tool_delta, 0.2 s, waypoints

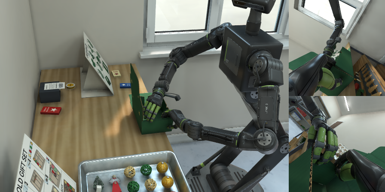R 52 913 1327, -38 72 -58, -1 -63 -77, 1, tips 12 47 121, 22 62 126, 3 64 126, -12 52 121, -27 54 109. L 143 936 1336, -53 72 45, 11 58 -81, 28, tips 15 -25 125, 21 -68 125, 4 -68 125, -12 -69 122, -27 -70 109. Base. Camera 1791, 1 51 86, 100 -2 0

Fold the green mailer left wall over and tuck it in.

R504486511504502500499t505512495i499483494m501488496r500500500l500499500 L499500501500500500499t500501499i500500500m500500500r500501500l500500500 B500500500
